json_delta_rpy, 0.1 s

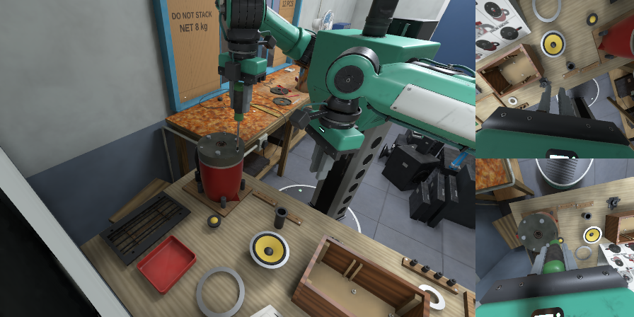R 576 48 367, 0 0 -100, -41 91 0, 29. L 502 284 297, 0 0 -100, -22 -98 0, 15. Base. Camera 837 516 602, -39 -69 -61, -88 46 4

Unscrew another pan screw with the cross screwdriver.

{"right": {"position": {"x": 0.8, "y": 0.0, "z": -0.5}, "rotation": {"roll": 0.0, "pitch": 0.2, "yaw": 11.2}, "grip": 0.00}}
